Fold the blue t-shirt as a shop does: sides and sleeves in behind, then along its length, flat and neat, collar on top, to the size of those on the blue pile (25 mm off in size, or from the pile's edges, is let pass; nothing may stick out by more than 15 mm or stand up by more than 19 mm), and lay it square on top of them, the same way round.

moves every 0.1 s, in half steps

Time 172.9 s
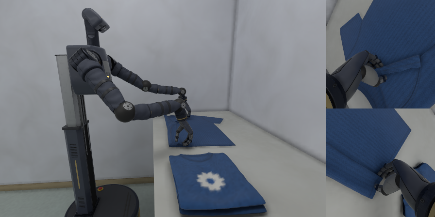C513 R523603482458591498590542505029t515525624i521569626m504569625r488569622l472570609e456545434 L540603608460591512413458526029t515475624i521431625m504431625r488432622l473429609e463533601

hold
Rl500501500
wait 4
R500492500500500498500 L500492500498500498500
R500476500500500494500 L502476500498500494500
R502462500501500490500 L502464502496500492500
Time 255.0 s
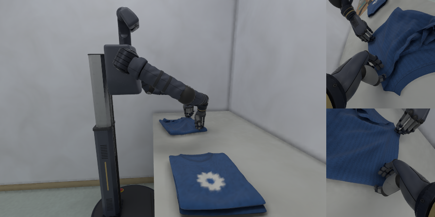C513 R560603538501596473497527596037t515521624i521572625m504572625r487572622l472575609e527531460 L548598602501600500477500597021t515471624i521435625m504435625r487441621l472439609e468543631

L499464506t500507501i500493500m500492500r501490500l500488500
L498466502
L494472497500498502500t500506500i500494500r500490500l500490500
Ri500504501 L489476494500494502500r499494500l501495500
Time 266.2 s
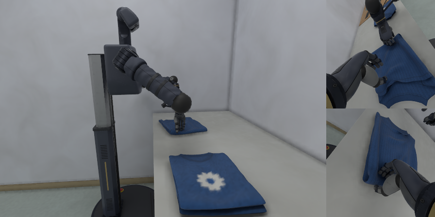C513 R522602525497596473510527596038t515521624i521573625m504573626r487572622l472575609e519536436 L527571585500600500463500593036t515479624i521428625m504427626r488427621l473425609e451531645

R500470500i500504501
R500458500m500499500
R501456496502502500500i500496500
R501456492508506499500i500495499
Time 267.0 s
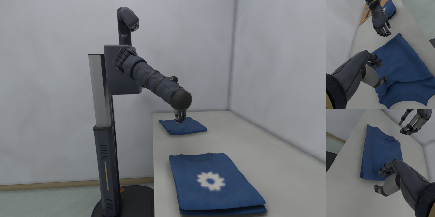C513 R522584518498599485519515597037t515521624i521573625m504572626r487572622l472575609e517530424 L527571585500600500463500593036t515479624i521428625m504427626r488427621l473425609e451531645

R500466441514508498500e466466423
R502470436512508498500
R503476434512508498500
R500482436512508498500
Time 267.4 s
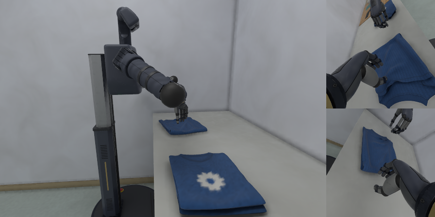C513 R522578505499600495525505597037t515521624i521573625m504572626r487572622l472575609e508523407 L527571585500600500463500593036t515479624i521428625m504427626r488427621l473425609e451531644

R500488437510506499500
R501490444508506499500
R501494460
hold
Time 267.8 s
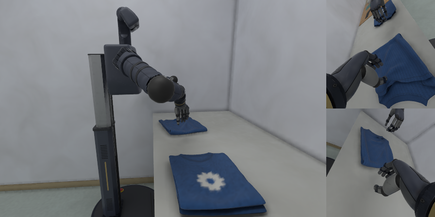C513 R522576495500600500528500596037t515521624i521573625m504572626r487572622l472575609e497516395 L527571585500600500463500593036t515479624i521428625m504427626r488427621l473425609e451531644

hold
R500502500500500500500
hold
hold
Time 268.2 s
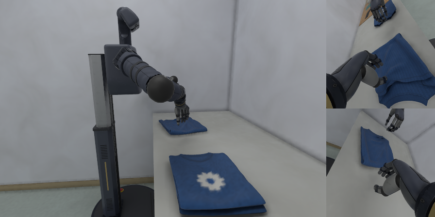C513 R522577495500600500528500596037t515521624i521573625m504572626r487572622l472575609e497515395 L527571585500600500463500593036t515479624i521428625m504427626r488427621l473425609e451531644

L501500494500494500500
L503500490500486500500
L506500489500482500500
L506498489500480500500
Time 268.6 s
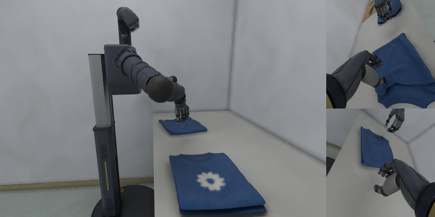C513 R522577495500600500528500596037t515521624i521573625m504572626r487572622l472575609e497515395 L528571583500600500454500589036t515479624i521428625m504427626r488427621l473425609e451531644

L504498486500478500500
L504496484500476500500
L506496483500474500500
L507498481500472500500
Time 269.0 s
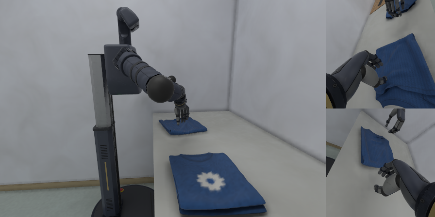C513 R522577495500600500528500596037t515521624i521573625m504572626r487572622l472575609e497515395 L528571580500600500440500580036t515479624i521428625m504427626r488427621l473425609e450533643

L507498481500470500500
L507498481500468498500
L507498479500468500500
L507498477500468500500
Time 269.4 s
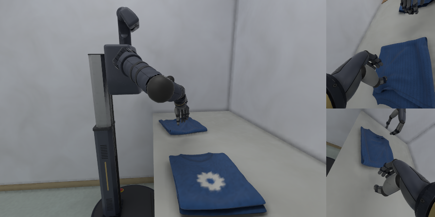C513 R522577495500600500528500596037t515521624i521573625m504572626r487572622l472575609e497515395 L530570576500600500421500562036t515479624i521428625m504427626r488427621l473425609e451537640

L509498477500466500500
L507498477500464500500
L507498477500464500500
L509496477500464500500
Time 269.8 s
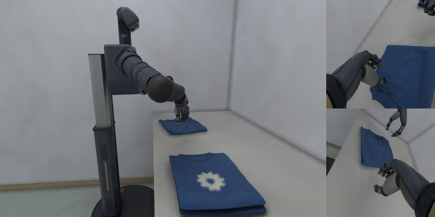C513 R522577495500600500528500596037t515521624i521573625m504572626r487572622l472575609e497515395 L532570571500600500408500538036t515479624i521428625m504427626r488427621l473425609e453545634

L509496477500462500500
L509498475502462500500
L507498475502464500500
L507498477500464500500
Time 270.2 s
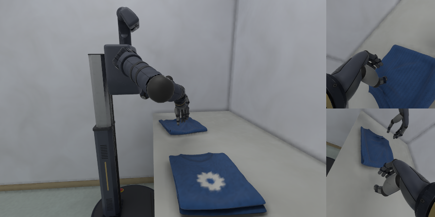C513 R522577495500600500528500596037t515521624i521573625m504572626r487572622l472575609e497515395 L534569565500600500401500511036t515479624i521428625m504427626r488427621l473425609e458553624

L509498477500464500500
L509496477502464500500
L507496477502466500500
L507498477500466500500
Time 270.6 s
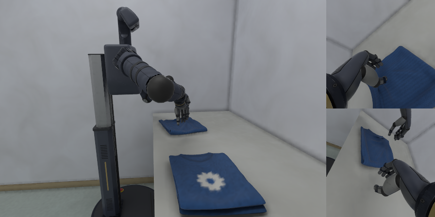C513 R522577495500600500528500596037t515521624i521573625m504572626r487572622l472575609e497515395 L535569560500600500401500484036t515479624i521428625m504427626r488427621l473425609e464559612

L507498479500468500500
L507498481500468500500
L507498481502470500500
L507498481502472500500
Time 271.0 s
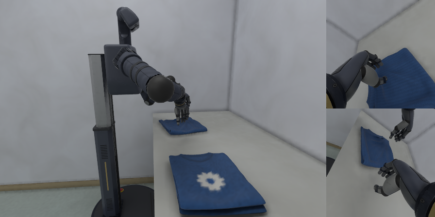C513 R522577495500600500528500596037t515521624i521573625m504572626r487572622l472575609e497515395 L537568556500600500408500462036t515479624i521428625m504427626r488427621l473425609e470562601

L506498483500474500500e516510452
L506498483500476500500e499520431
L506498485500478500500e482526405
L504500486500478500500e476524402
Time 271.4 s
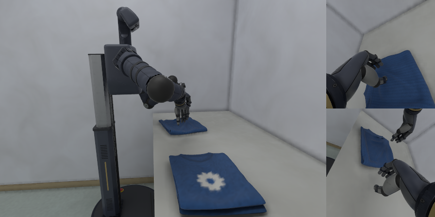C513 R522577495500600500528500596037t515521624i521573625m504572626r487572622l472575609e497515395 L538568553500600499416500446036t515479624i521428625m504427626r488427621l473425609e470566586

R500500500 L504500488500480500500e480514419
L503500490502484500500e486506436
Le493502463
L500500498
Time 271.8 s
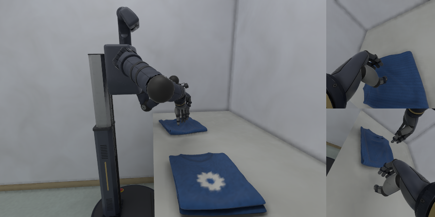C513 R522577495500600500528500596037t515521624i521573625m504572626r487572622l472575609e497515395 L539568551499600500422500438036t515479624i521428625m504427626r488427621l473425609e467568572

hold
hold
hold
L500500500500498500500 B500500504
B500500510
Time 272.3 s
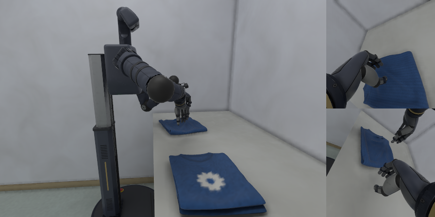C513 R522577495500600500528500596037t515521624i521573625m504572626r487572622l472575609e497515395 L539568551500600500422500437036t515479624i521428625m504427626r488427621l473425609e466568572

B500500517
B500500523
L500500502 B500500530
R500500502 L500500502 B500500536
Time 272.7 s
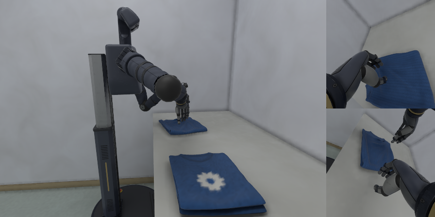C513 R523577501500600500521500598037t515521624i521573625m504572626r487572622l472575609e505515400 L536568558500600500426500432036t515479624i521428625m504427626r488427621l473425609e463568574

B500500542
L500500502 B500500548
B500500553
R499498502 B500500558
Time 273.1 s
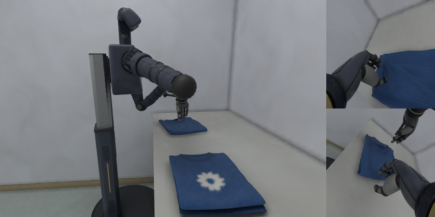C513 R525577514500600500508500600037t515521624i521573625m504572626r487572622l472575609e520515411 L529568573500600500437500423036t515479624i521428625m504427626r488427621l473425609e454568578

B500500563
R499500502 B500500568
L497500501 B500500572
B500500575
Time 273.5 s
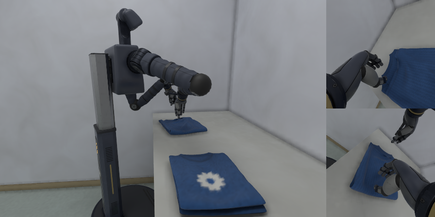C513 R523577533500600500487500599037t515521624i521573625m504572626r487572622l472575609e540515432 L516568591500600500453500411036t515479624i521428625m504427626r488427621l473425609e441568581

B500500578
B500500580
B500500582
B500500584
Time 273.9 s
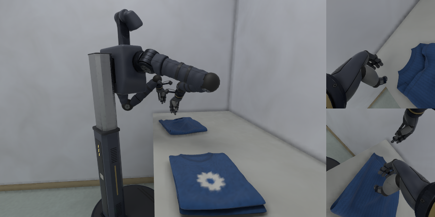C513 R517577552500600500467500594037t515521624i521573625m504572626r487572622l472575609e557515460 L498568607500600500473500404036t515479624i521428625m504427626r488427621l473425609e425568581

B500500586
B500500586
L498498501 B500500585
B500500585
